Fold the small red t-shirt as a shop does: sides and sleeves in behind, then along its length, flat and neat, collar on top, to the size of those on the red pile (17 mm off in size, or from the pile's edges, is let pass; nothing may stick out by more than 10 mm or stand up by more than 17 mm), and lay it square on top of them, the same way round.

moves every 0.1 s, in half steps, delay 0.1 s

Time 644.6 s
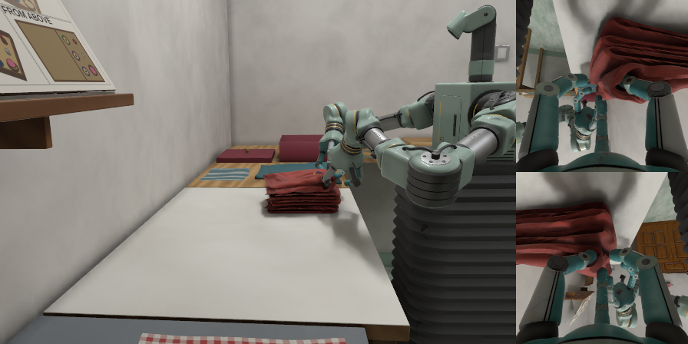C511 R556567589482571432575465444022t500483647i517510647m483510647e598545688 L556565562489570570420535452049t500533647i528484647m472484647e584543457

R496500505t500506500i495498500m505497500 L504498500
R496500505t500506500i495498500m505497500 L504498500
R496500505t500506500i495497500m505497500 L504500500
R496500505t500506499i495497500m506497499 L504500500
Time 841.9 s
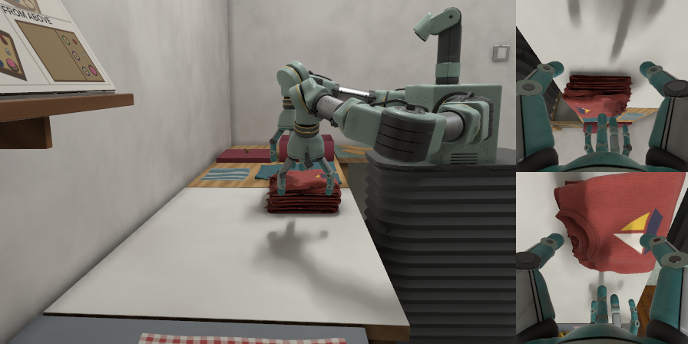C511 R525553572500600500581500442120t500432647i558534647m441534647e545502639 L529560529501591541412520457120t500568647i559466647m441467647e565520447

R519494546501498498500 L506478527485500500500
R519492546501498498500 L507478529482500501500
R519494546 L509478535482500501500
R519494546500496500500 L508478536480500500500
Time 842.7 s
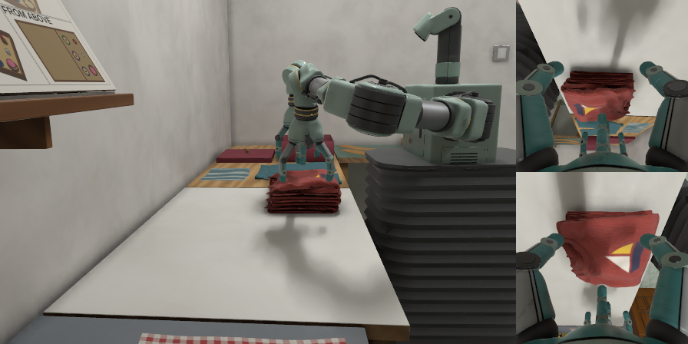C511 R531552586500600500583500444120t500432647i558534647m441534647e550501654 L530554538501598522412511454120t500568647i559466647m441467647e554507461

R517496540500496500500 L512486542479500502500
R515496540 L512488542480500500500
R515496535 L512488542482500501500
R516498533 L510490542484500502500
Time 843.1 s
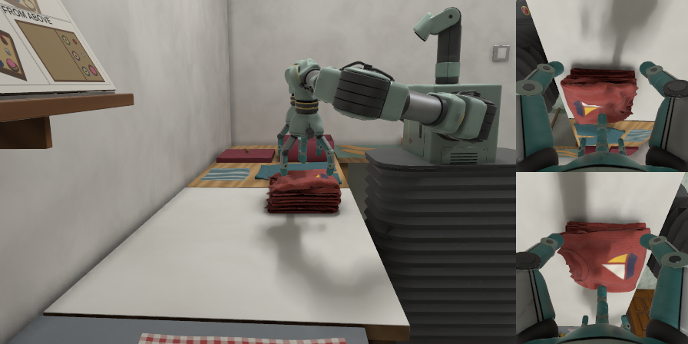C511 R532551591500600500584500445120t500432647i558534647m441534647e551501659 L532553543500599513412506453120t500568647i559466647m441467647e550502469

R515498531500498500500 L507492538486500502500
R513498530 L509494535487502501500
R511496525 L508494530488500501500
R510496522 L508496526489500500500
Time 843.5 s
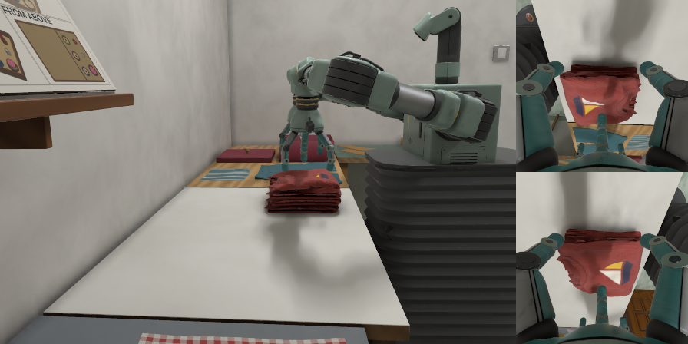C511 R535551597500600500584500446120t500432647i558534647m441534647e554501664 L533552550500600504412501453120t500568647i559466647m441467647e546496480

L505496518
R505498509
R503498503
hold
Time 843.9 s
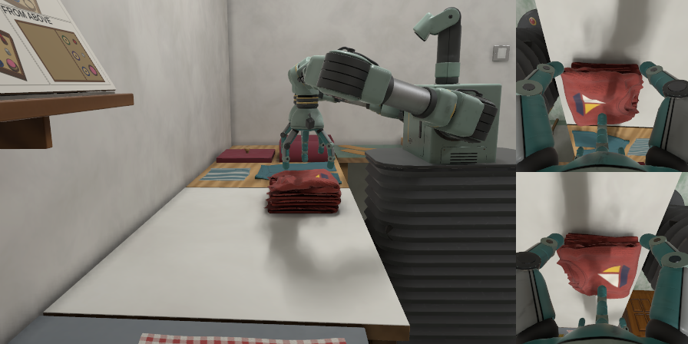C511 R535551599500600500584500446120t500432647i558534647m441534647e555501666 L533551552500600500412500453120t500568647i559466647m441467647e545494483

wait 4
R501498498
hold
hold
hold
R503498499t500505500i497498500m503498500 L503498499t500496500i497502500m503501500
R501498498t500513500i491494500m510494500 L504498500502500501500t500488500i490506500m510505500
R502500496497500501500i491494500 L507500499
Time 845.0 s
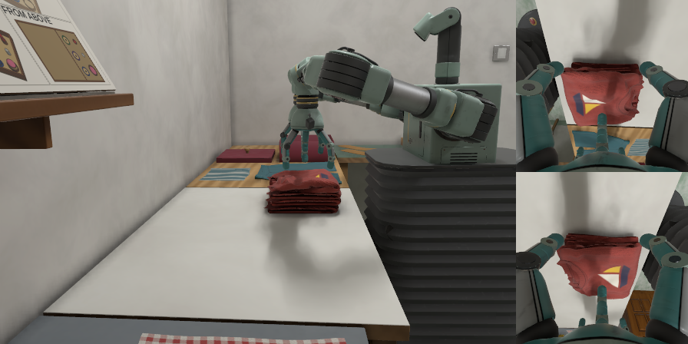C511 R535551599500600500584500446119t500433647i558534647m441534647e555501666 L533552552500600500412500453119t500567647i559466647m442467647e545494483

R500500496i490494500m510494500 L509500500504502500500i490506500m510506500
R499502497496500500500t500504500i490495500m510494500 L509502500504502500500t500496500i490506500m510506500
R499502497496500500500t500503500i490495500m510494500 L511502500506500501500t500497500i490506500m510506500
R499502497494500499500t500505500i490494500m510494500 L511502500506500501500t500495500i490506500m510506500
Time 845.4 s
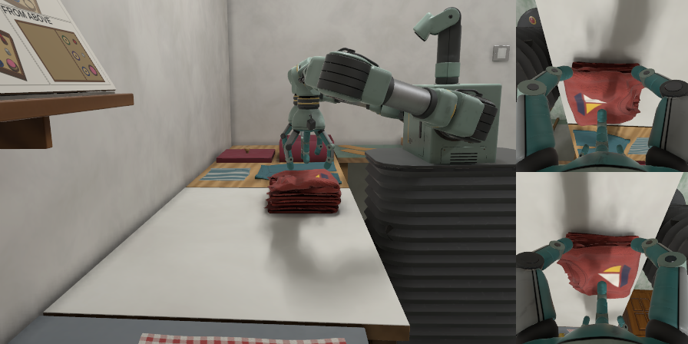C511 R535552599500600499584499446092t500445647i546527647m453527647e555502666 L534552552500600501412501453093t500556647i547473647m454473647e545495482

R498502495493500501500t500507500i490494500m510494500 L511502500506500501500t500493500i490506500m510506500
R498504495493500501500t500508500i490494500m510494500e497528503 L513504501507500499500t500492500i489506500m510506500
R498504495493500501500t500511500i489494500m511494500 L513504501507500499500t500489500i489506500m511506500
R497506497494498499500t500512500i489494500m511494500 L513504501507500499500t500488500i489506500m511506500
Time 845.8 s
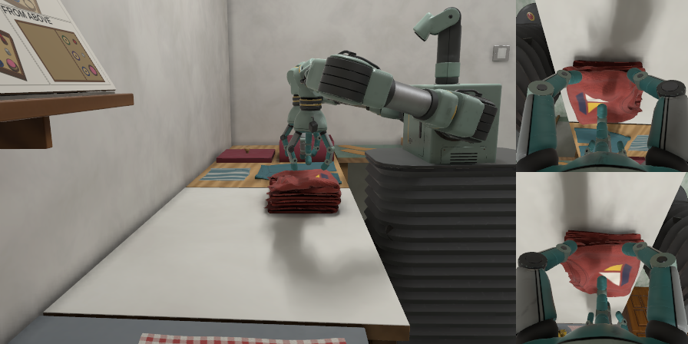C511 R534552598500600495584498446069t500452647i535520647m465520647e555504667 L535553553500600505412502453069t500548647i535480647m465480647e546496481

R497504497493500501500t500512500i495497500m506497500 L513504501507500499500t500488500i495503500m506503500
R497504497493500501500t500513500i495497500m505497500 L514504502506500501500t500487500i495503500m505503500
R498504495493500501500t500503499i495497499m504497499 L514504502508500501500t500496499i496503499m504502499
R498504495491500500500t500509497i485491495m514492495 L514504502508500501500t500491497i485509495m514508495
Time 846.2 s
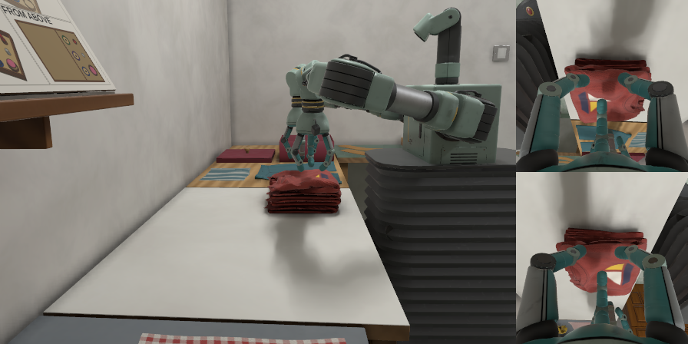C511 R534554597500600492585496447045t500467647i526515647m475515647e555508668 L537554553500600508412504453045t500533647i525485647m475485647e546498479

R496506494t500503499i497498499m503499499 L514504502509500500500t500497499i497501499m502501499
R495506496491500500500t500511497i491495496m510495496 L513506501507500499500t500489497i491505496m509506496
R495506496t500499501i506504502m494503502 L513506501507500499500t500500501i506496502m495497502
R498504495491500500500t500501500i499500500m501499500 L514506502509502500500t500499500i499500500m501501500
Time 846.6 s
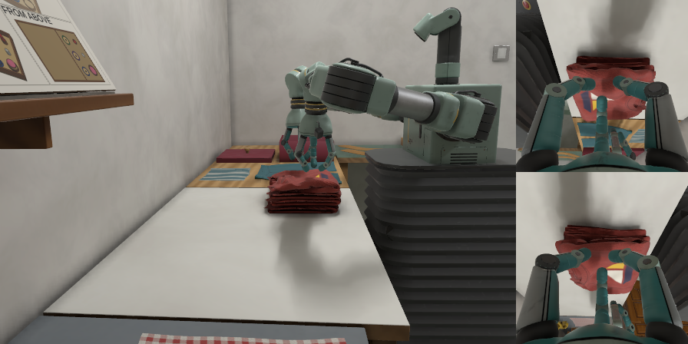C511 R533555596500599487585494447024t500476644i516509644m484510644e555511669 L539555553500599513412506454025t500524645i516491644m483491644e546501476

R498504495491500500500t500497502i507504503m493504503 L514504502509502500500t500503502i507496503m494496503
R498504495 L515504500509500500500
R498504495493500501500 L513504499507500499500
R498504495493500501500 L513504501506500501500
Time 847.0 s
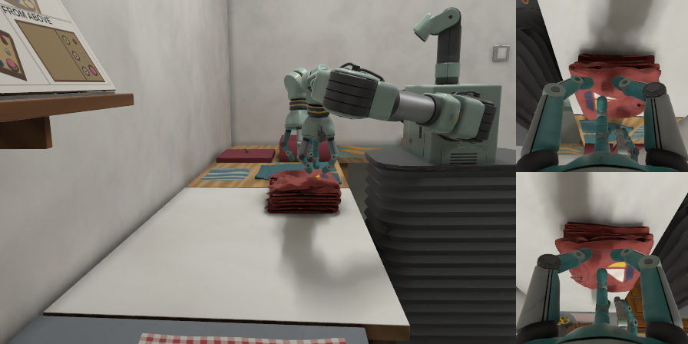C511 R532556595499599483585492447034t500474646i521512646m479512646e555513670 L541556554501599517411508455033t500526646i521488646m479488646e547503474

R497504497493500501500 L511504500506500501500
R497504497494500499500 L512504503506500501500
R499504497496500500500 L513504501
R499504497496500500500 L511502500504500500500
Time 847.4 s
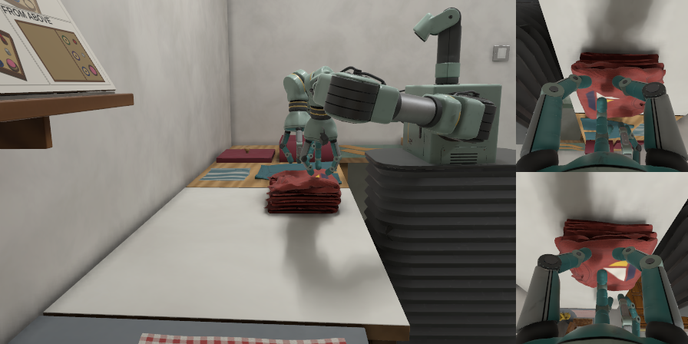C511 R531557595499598480585490448036t500474646i522513647m478513647e555516670 L543557554500598521411510455036t500526647i523487647m478487647e547505472

R499502497496500500500 L509502500504500500500
R499500497496500500500 L508500501504500500500
R499500497496500500500 L508502501504500500500
L506500501
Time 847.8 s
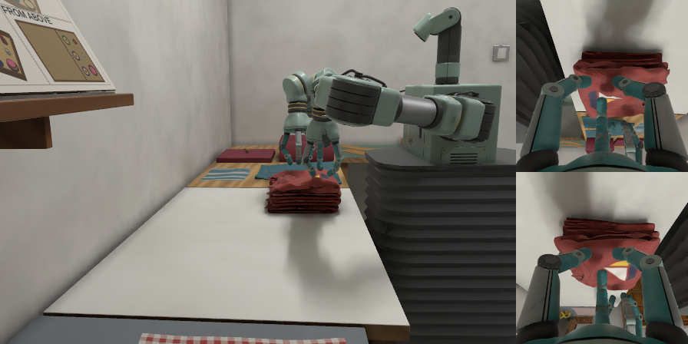C511 R531558594499597478585489448036t500474646i522513647m478513647e555518671 L544557554501597523411511455036t500526647i523487647m478487647e548506471

hold
hold
hold
R503500499 L502500501
R503502499499500502500 L501502503
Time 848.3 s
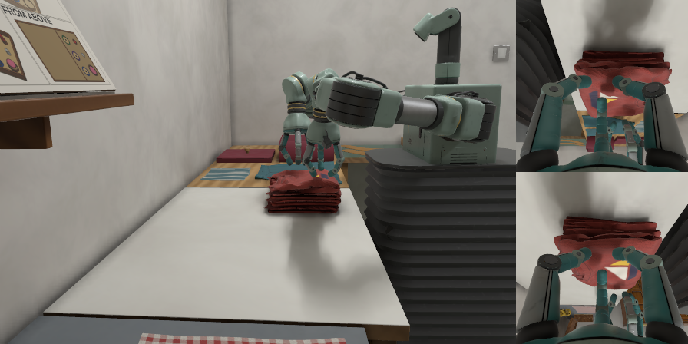C511 R531558594499597476585488448036t500474646i522513647m478513647e556518671 L544558554501597524411512455036t500526647i523487647m478487647e548507471

R503504499 L503504503
R501506498 L503506503
R501508498 L503508503
R502510496 L503510503
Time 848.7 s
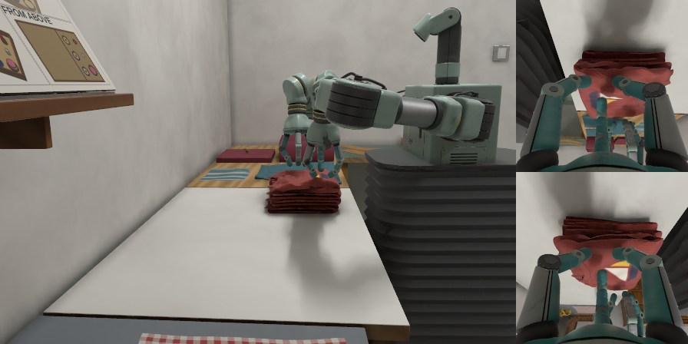C511 R531559594499597476585488448036t500474646i522513647m478513647e556520671 L544559555501597524411512455036t500526647i523487647m478487647e547508471

R502512496 L502512505
R502512496 L502514505
R502514496 L502514505
R502514496 L503514503
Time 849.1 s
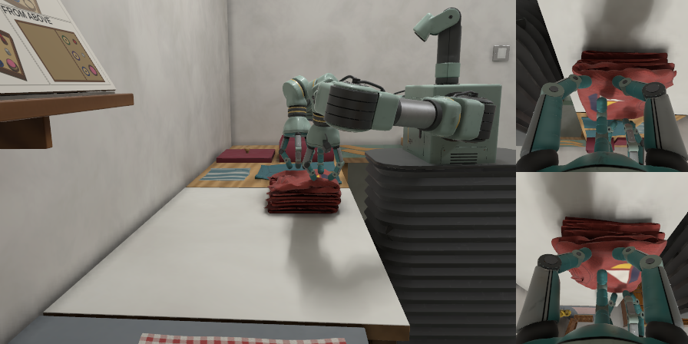C511 R530561593499597476585488448036t500474646i522513647m478513647e556521671 L544561556501597524411512455036t500526647i523487647m478487647e547509472

R502514495 L503512503
R502512495 L503512503
R502512495 L502512505
R502512496 L502512505
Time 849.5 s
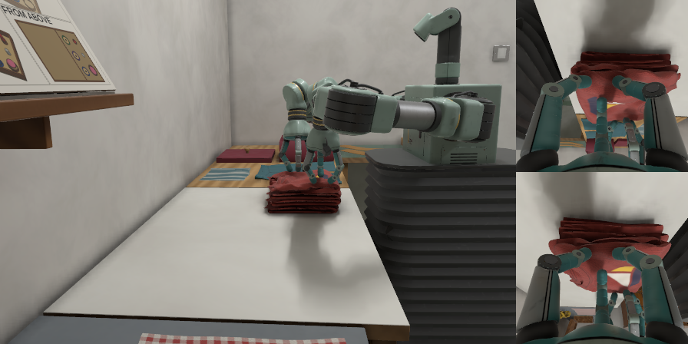C511 R530564592499597476585488448036t500474646i523513647m478513647e555523670 L544563556501597524411512455036t500526647i523487647m478487647e546511473

R502512496 L504514506
R502512496 L504512506
R502512496 L504512506
R502510496 L502508505
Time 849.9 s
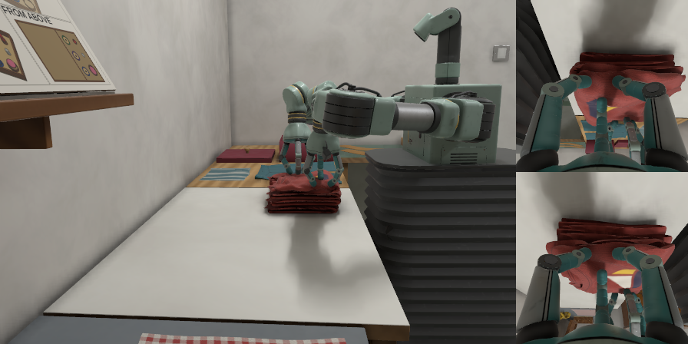C511 R530566592499597476585488448036t500474646i523513647m478513647e555524670 L544566557501597524411512455036t500526647i523487647m478487647e546513473

R502508496 L503508503
hold
hold
L502500501
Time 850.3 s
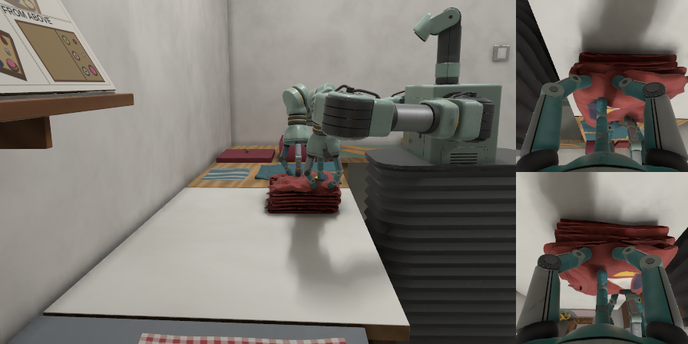C511 R530567592499597476585488448036t500474646i523513647m478513647e555525670 L544567558501597524411512455036t500526647i523487647m478487647e545514474

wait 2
Lm499500500
Rt500501501
hold
R503500499t500501500i500500499 L503500499t500499500
R503502499 L503502499i500500499
R503504499 L503504499
R501504498 L502504501501500498500
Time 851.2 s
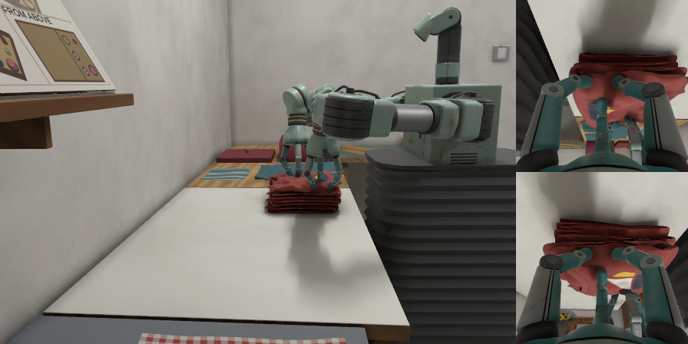C511 R530567592499597476585488448035t500475647i522513646m478513647e555526670 L544567558501597524411512455035t500525646i522487646m477487647e545514474

R501504498t500499500 L502504501
R501502498498500499500i500501501 L502504501t500501500i501500501
R503502499 L502504501
hold
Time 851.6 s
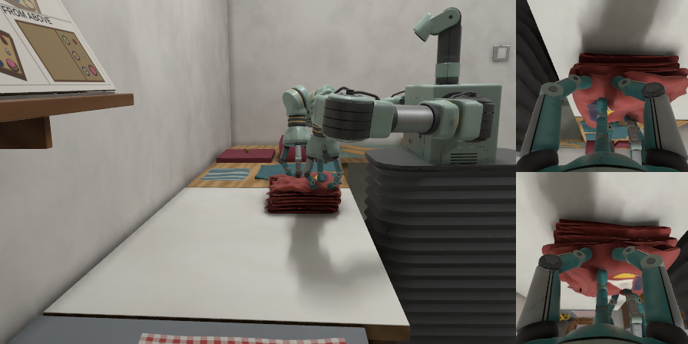C511 R530568591499597476585488448036t500474647i522513646m478513647e555526670 L544568558501597524412513455035t500525646i522487646m477487647e545515474

L503502503m500499500
L502502505t500501501i501500501
Ri501501501 L502502505
L502502505
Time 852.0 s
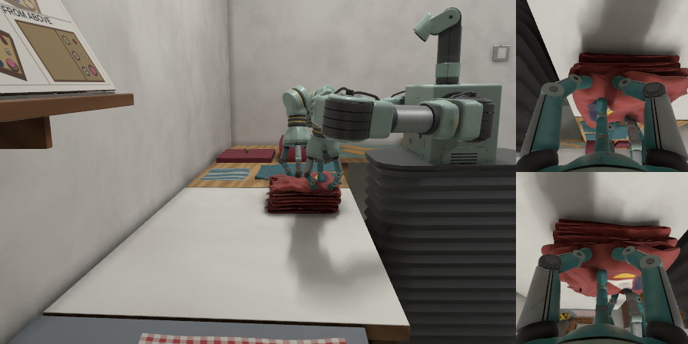C511 R530568591499597475585488448036t500474646i522513646m478513647e555527670 L544568558501597524412513455035t500526647i522488646m478487646e545515474

L501502507
L503502508
L503502508i501499501
L503502508
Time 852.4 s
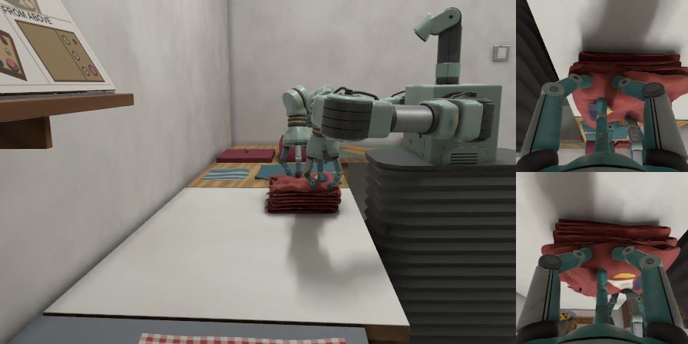C511 R530568591499597475585488448036t500474647i522513647m478513647e555527670 L544568559501597524412512455036t500526647i523488647m478487646e545515475

L503502508
Li500498500
hold
hold
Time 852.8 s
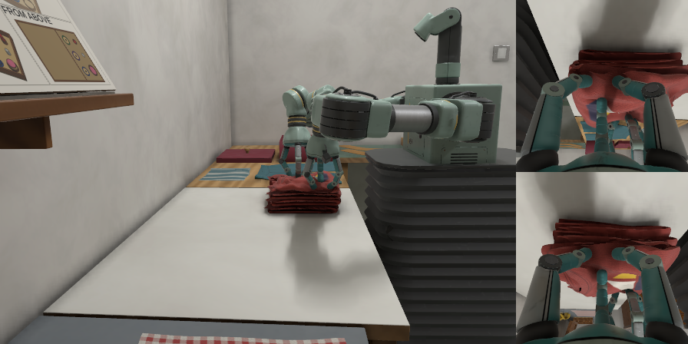C511 R530568591499597475585488448036t500474646i522513647m478513647e555527670 L545568560501597524412512455036t500526647i523488646m478487646e544514476

L501502503502500501500i500497501
Lm499500501
Ri501502501
hold
Lm499500500
hold
Lt500501500
hold
R503496499i501501500 L501498503
R503492499 L501492503
R501486498t500499501 L501486503
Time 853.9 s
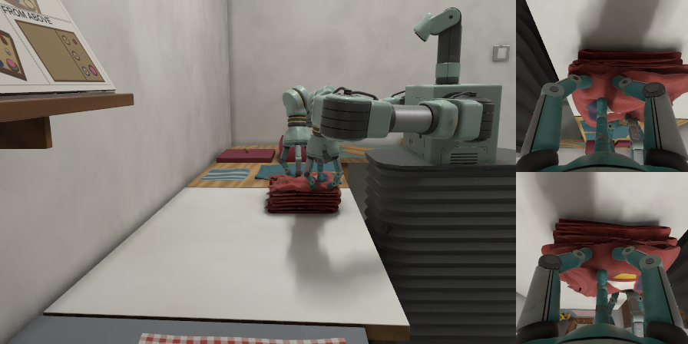C511 R530568591499597475585488448036t500474646i522513647m478513647e555527670 L544568560501597525411512455036t500526647i522487647m477487647e545515475

R500482500 L503480503
R502478501i501501500 L504476502i501499500m501500500
R502476501503500499500 L502474501
R504472502t500501499i499500500 L499472497t500499500i500501500
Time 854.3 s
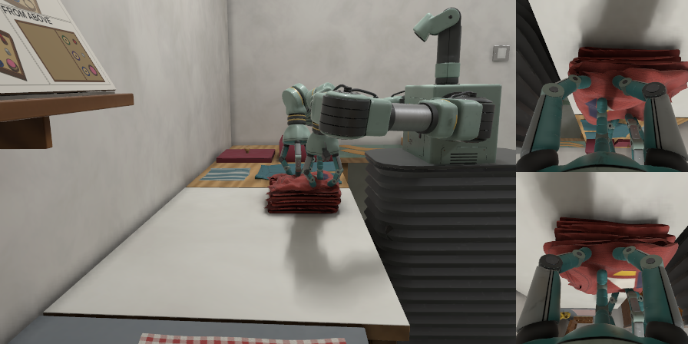C511 R530566591499597475585488448037t500473647i523514647m478513647e555525670 L544566560501597525411513455037t500527647i523486647m477487647e545513476

R505470502i499499500 L495470496
R509470504 L491470491
R515468507 L483468488
R520472509 L477474488
